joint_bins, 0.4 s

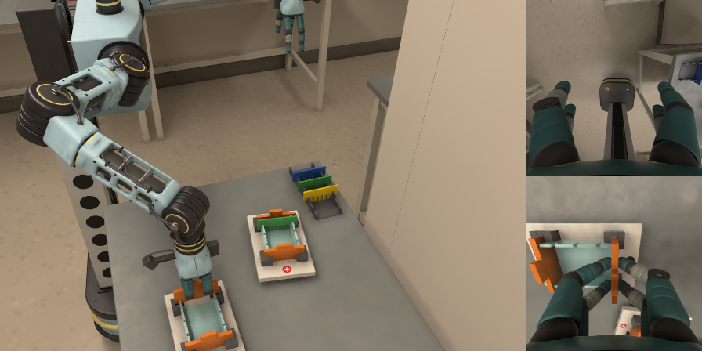R joints 58 128 -87 98 107 -65 -130, 167 -649 78, -1 0 -100, -12 99 0, 2, tips 19 -8 131, 19 10 131, -19 10 130, -19 -9 130. L joints 104 10 -82 60 -83 105 -38, 538 38 272, 0 0 -100, 0 -100 0, 112, tips 19 66 131, 19 -66 131, -19 -66 131, -19 66 131. Torso joints 653. Base. Camera 164 -1292 921, 17 74 -65, 98 -22 0

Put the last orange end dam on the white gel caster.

128 127 126 128 128 130 128 0 128 128 128 128 128 128 128 128 128 128 128 128 128 128 128 128 128 128 128 255 128 128 128 128 128 128 128 128 128 128 128 128 128 128 128 128
